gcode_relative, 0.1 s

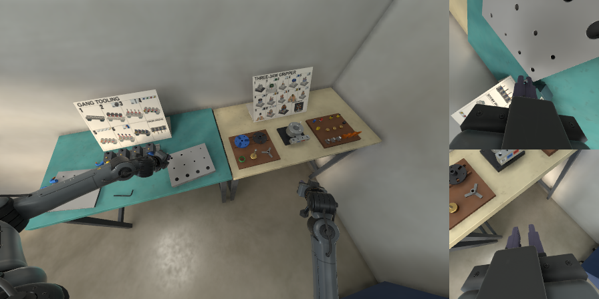R 532 -294 984, 61 -11 -79, -4 -99 11, 20. L 510 414 956, 62 10 -77, -75 36 -56, 5. Base. Head 15 60. Camera 225 17 1676, 49 13 -86, 26 -97 0

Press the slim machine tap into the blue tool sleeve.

T2 G91 G1 X-9.1 Y7.3 Z-1.3 A6.2 B-0.7 C-2.9 S0.0
